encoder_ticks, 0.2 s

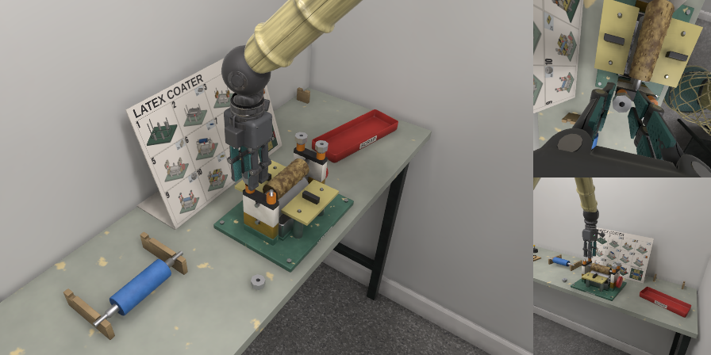R joints 146 9 -1 102 -10 -44 111, 746 -298 180, 0 0 -100, -95 32 0, 34. Torso joints 605. Base. Camera 432 397 792, 29 -72 -63, -93 -37 0
3704,2151,2041,3211,1929,1553,3311,34,605,0,0,2048

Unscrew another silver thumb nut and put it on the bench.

3704,2146,2042,3212,1926,1556,3310,0,605,0,0,2048
